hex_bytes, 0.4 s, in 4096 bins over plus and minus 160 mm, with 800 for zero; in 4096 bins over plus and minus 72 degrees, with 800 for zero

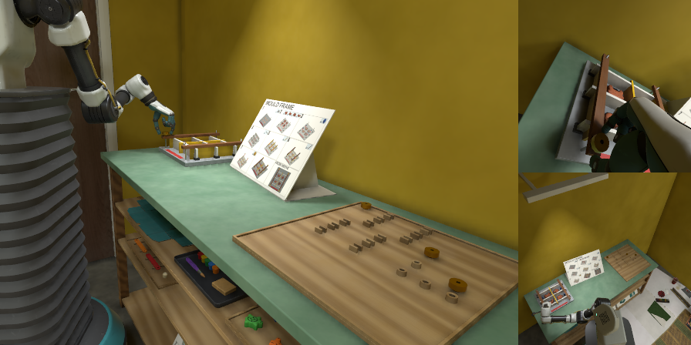R -403 250 1495, 0 100 0, 95 0 31, 21, tips 15 22 124, 15 72 126, 6 43 73, -10 41 64, -22 40 57. Base. Camera 1126, 1 27 96, 100 -5 0

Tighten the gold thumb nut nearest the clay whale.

7FD8038018027FB2CFC7F8008008008008008008018008108007FB80C7F77FE80F800800800
